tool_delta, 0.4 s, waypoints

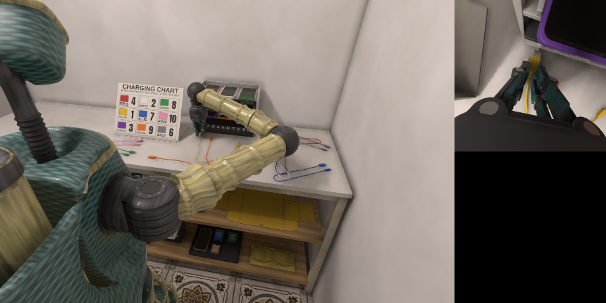R -125 599 1133, 3 99 16, 98 0 -18, 15. Base. Camera 1392, 1 54 84, 100 -3 0

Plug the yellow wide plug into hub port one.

R506498500500500500491 B500500500
